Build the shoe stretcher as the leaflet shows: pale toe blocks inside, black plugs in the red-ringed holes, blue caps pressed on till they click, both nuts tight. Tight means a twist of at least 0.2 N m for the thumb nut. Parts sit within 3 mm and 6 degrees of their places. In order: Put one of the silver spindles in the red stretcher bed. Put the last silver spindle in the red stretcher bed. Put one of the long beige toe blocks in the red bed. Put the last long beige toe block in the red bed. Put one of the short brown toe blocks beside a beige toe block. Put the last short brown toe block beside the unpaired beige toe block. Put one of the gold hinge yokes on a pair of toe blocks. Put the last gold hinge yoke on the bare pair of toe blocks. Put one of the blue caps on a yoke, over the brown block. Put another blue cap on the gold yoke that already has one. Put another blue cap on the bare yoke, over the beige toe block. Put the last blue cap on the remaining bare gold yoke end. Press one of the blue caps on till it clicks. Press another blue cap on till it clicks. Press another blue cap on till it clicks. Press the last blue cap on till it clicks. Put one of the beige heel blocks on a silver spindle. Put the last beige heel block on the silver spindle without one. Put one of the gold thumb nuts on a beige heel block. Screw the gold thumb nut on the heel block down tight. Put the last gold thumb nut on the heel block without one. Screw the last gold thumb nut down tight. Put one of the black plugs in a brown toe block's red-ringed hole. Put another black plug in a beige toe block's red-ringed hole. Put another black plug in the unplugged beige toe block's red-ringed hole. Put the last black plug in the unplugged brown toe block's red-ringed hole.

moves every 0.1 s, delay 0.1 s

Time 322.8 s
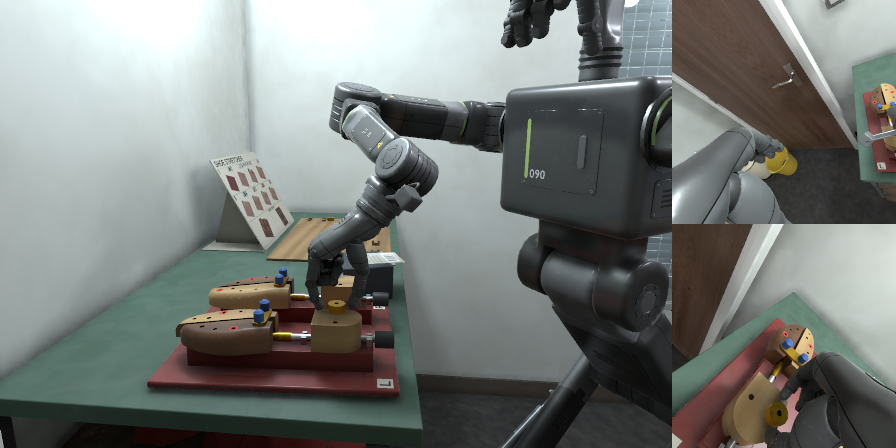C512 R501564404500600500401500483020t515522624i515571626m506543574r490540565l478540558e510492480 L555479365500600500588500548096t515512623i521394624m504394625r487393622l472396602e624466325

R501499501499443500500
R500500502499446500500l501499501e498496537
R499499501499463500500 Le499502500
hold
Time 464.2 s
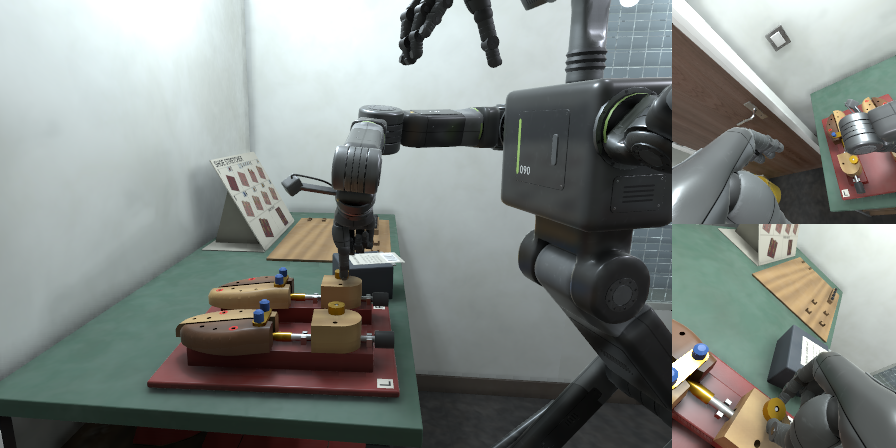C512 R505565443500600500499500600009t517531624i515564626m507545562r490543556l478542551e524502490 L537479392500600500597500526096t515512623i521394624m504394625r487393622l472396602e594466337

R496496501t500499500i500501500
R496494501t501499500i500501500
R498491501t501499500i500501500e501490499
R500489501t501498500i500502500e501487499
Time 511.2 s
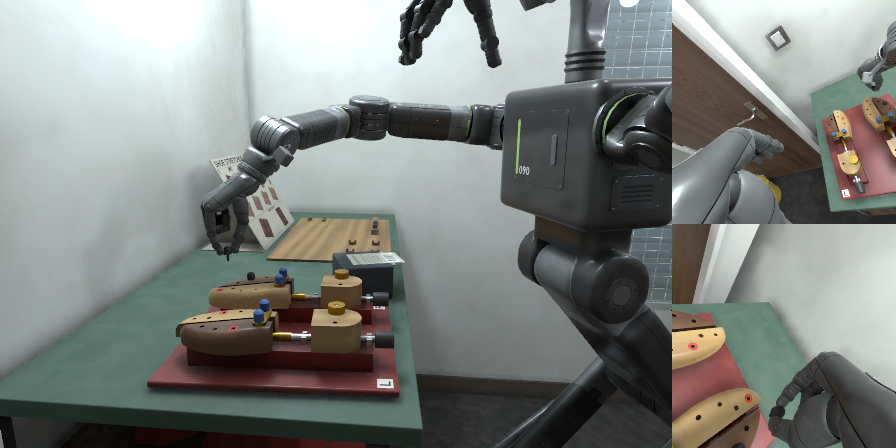C512 R450556443501600501410501456003t515534625i516560626m507544565r490542558l478541553e520495519 L537479392500600500596500526096t515512623i521394624m504394625r487393622l472396602e595466337

R495525488499499501500
R499517501
hold
hold
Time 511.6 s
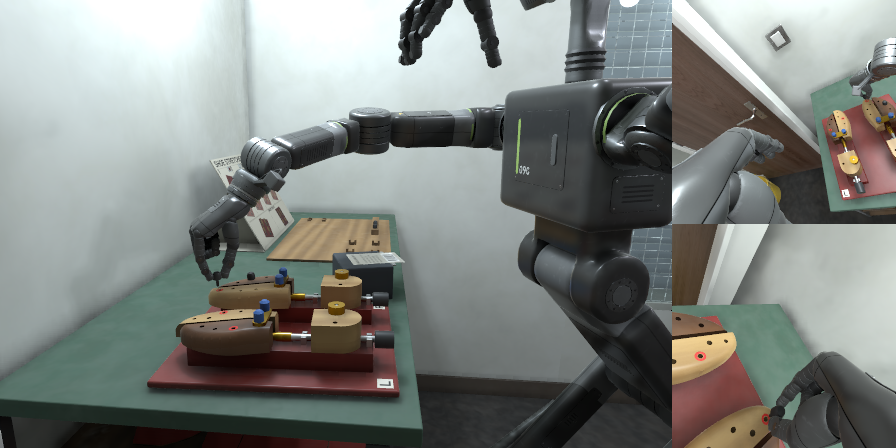C512 R447564437500600500411500455003t515534625i516560626m507544565r490542558l478541553e520502508 L537479392500600500597500526096t515512623i521394624m504394625r487393622l472396602e595465337

hold
hold
hold
hold
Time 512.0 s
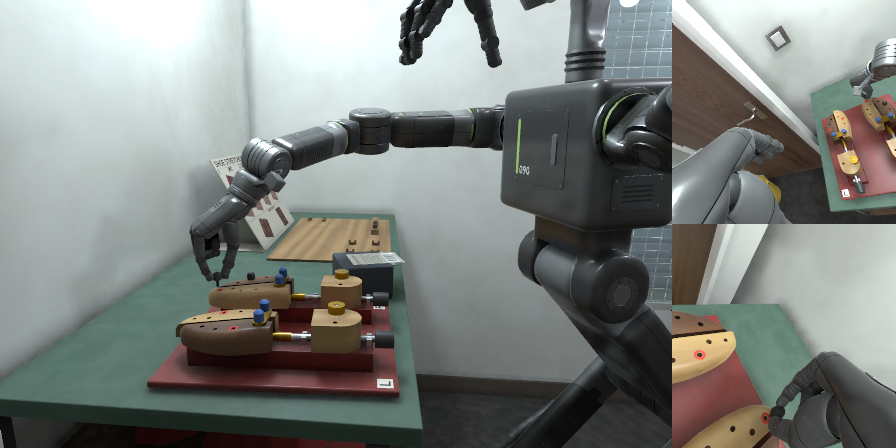C512 R447564437500600500411500455003t515534625i516560626m507544565r490542558l478541553e520503508 L537479392500600500597500526096t515512623i521394624m504394625r487393622l472396602e595465337

R501498503
R502498503
hold
hold
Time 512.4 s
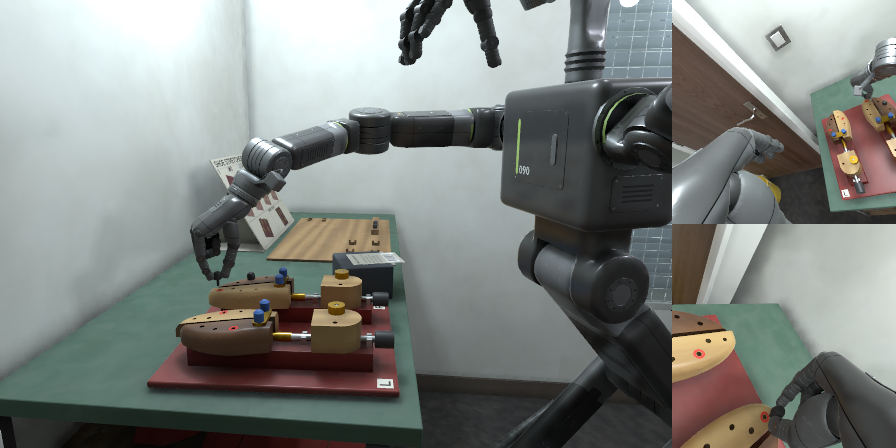C512 R447564438500600500411500455003t515534625i516560626m507544565r490542558l478541553e520502509 L537479392500600500596500526096t515512623i521394624m504394625r487393622l472396602e595465337

hold
R501499501
R503499501499500501500
R504500500498500501500
R503501500498500501500
R501503501
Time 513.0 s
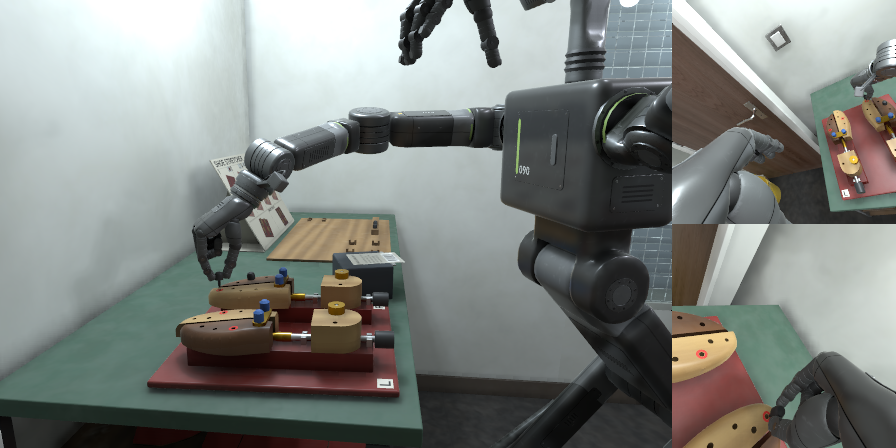C512 R448564438499600499411498455003t515534625i516560626m507544565r490542558l478541553e520502510 L537479392500600500596500526096t515512623i521394624m504394625r487393622l472396602e595465337

R501504502
R501503501
R501502501
R500502501
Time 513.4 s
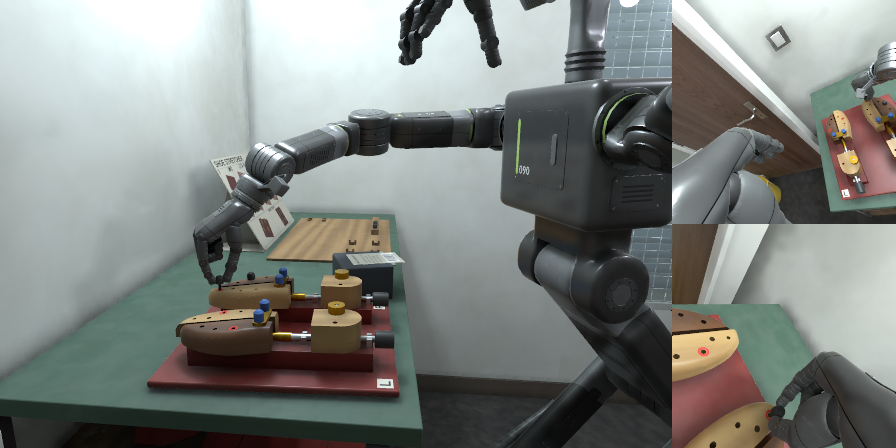C512 R448566438499600498411498455003t515534625i516560626m507544565r490542558l478541553e520503510 L537479392500600500597500526096t515512623i521394624m504394625r487393622l472396602e595465337

R501503501
R501504501
R501504501
R501503501
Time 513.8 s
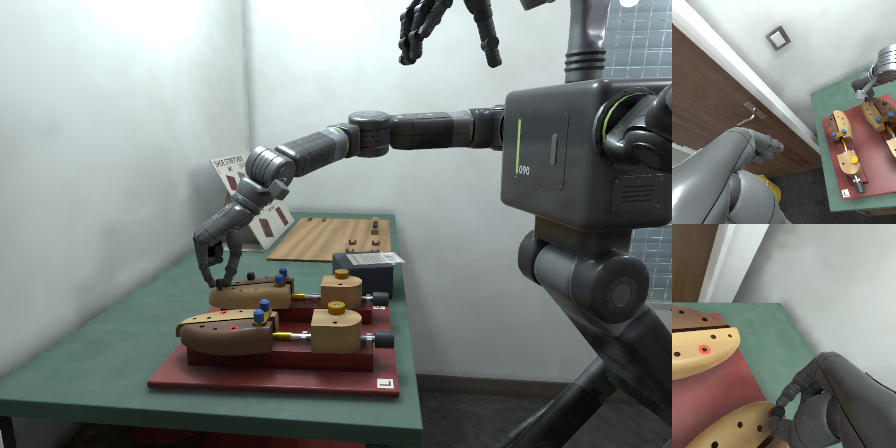C512 R448568438499600498411498455003t515534625i516560626m507544565r490542558l478541553e520504510 L537479392500600500596500526096t515512623i521394624m504394625r487393622l472396602e595465337

R501502501
hold
hold
R501499501
hold
